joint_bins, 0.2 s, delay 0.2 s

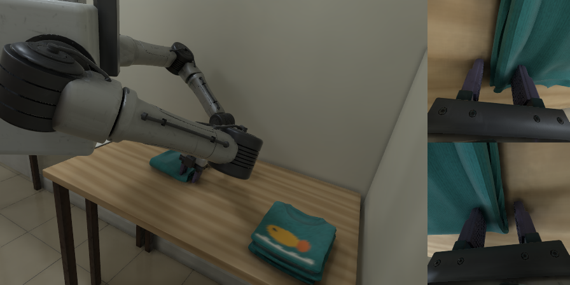R joints 69 -9 -105 82 80 -68 43, 345 191 19, -16 13 -98, 76 -62 -21, 44. L joints 84 49 -121 104 81 -68 -71, 434 302 19, -16 13 -98, -76 62 21, 44. Torso joints 356. Base. Camera 189 -672 533, 23 89 -40, 97 -20 12

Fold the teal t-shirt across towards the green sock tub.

128 128 128 128 128 128 128 106 128 128 128 128 128 128 128 106 128 128 128 128
